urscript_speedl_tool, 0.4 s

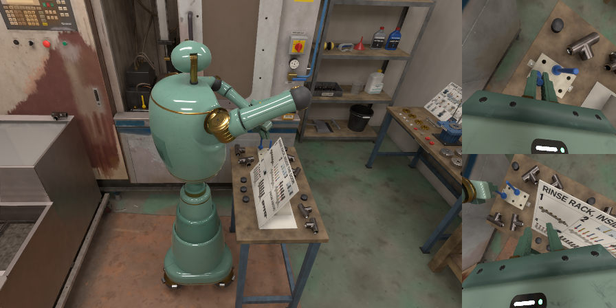R 207 815 1243, 31 91 28, 68 0 -74, 30. L 239 1004 1515, 39 91 16, 39 0 -92, 10. Base. Camera 1991, 2 61 80, 100 -3 0

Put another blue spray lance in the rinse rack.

speedl(in_tool([0.000, 0.000, 0.000, 0.00, 0.00, 0.00]), a=5) # right
rq_move(186) # right
speedl(in_tool([0.014, -0.029, -0.139, 0.02, 0.01, -0.05]), a=5) # left
rq_move(255) # left
set_base([0.000, 0.000, 0.000])
